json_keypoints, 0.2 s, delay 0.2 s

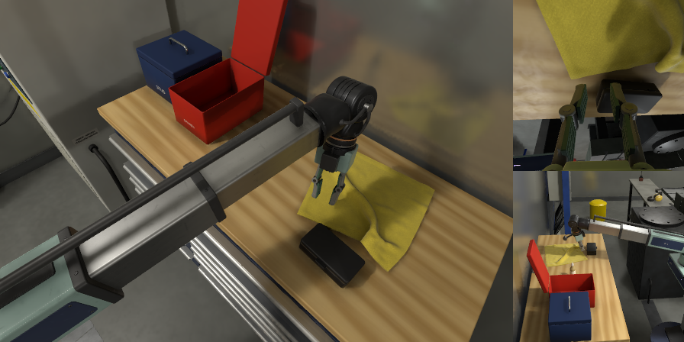R 786 -192 86, -22 -16 -96, 18 -98 12, 30. Base. Camera 393 -322 624, 48 42 -77, 69 -73 3
{"arm": {"points": [812.9, -173.1, 201.4, 781.8, -168.0, 82.9, 791.0, -216.8, 88.9]}, "base": [0.0, 0.0, 0.000]}

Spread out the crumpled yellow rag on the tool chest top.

{"arm": {"points": [800.8, -162.3, 202.6, 769.5, -146.5, 85.0, 784.7, -196.3, 85.8]}}
